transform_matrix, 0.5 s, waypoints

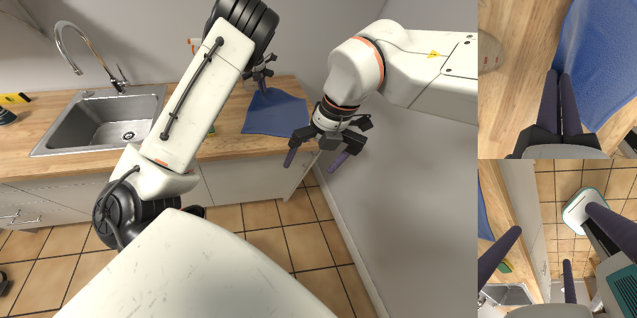R 432 54 1113, 0 0 -100, 0 -100 0, 116. L 791 416 1003, 32 -15 -94, -14 -98 11, 9. Camera 114 46 1474, 45 35 -82, 62 -79 0
right matrix: 1.000 -0.001 -0.003 0.432 -0.001 -1.000 -0.002 0.054 -0.003 0.002 -1.000 1.113; gripper: 0.116
left matrix: 0.937 -0.138 0.320 0.791 -0.093 -0.984 -0.151 0.416 0.336 0.112 -0.935 1.003; gripper: 0.009

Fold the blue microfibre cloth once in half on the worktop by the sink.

right matrix: 1.000 -0.001 -0.002 0.432 -0.001 -1.000 -0.001 0.054 -0.002 0.001 -1.000 1.112
left matrix: 0.870 -0.445 0.211 0.740 -0.419 -0.894 -0.158 0.396 0.259 0.049 -0.965 1.034; gripper: 0.004
